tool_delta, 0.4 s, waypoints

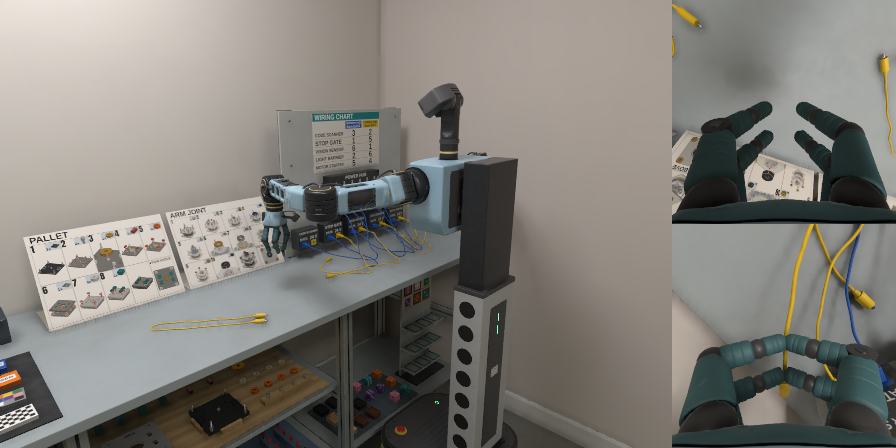R 424 541 2171, 0 100 -2, -98 0 -17, 0, tips 19 -4 110, 19 7 111, -19 7 108, -19 -7 108. L -216 465 1481, -1 100 0, -37 0 -93, 24, tips 18 20 131, 19 -20 131, -19 -20 131, -19 20 131. Base. Camera 626, -1 25 97, 100 2 0

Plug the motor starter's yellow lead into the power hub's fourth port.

R561561400501499477500t500506495i500489492m500494496r500506496 L500500500500500500501t500500500i500499500m500500500r500501500 B500500500
